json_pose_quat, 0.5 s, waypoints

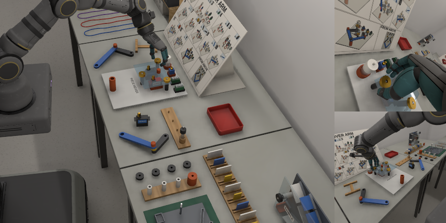R 576 167 67, 0 0 -100, 61 -79 0, 37, tips 13 14 104, 18 64 106, 3 65 105. Camera 353 -1159 1134, 14 69 -71, 99 -16 4
{"arm": {"position": [0.576, 0.167, 0.067], "rotation": [0.001, 0.946, 0.324, 0.001], "gripper": 0.037, "thumb": [0.013, 0.014, 0.104], "index": [0.018, 0.064, 0.106], "middle": [0.003, 0.065, 0.105]}}

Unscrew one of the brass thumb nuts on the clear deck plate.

{"arm": {"position": [0.576, 0.166, 0.067], "gripper": 0.022, "thumb": [0.013, 0.022, 0.105], "index": [0.018, 0.054, 0.106], "middle": [0.003, 0.056, 0.105]}}
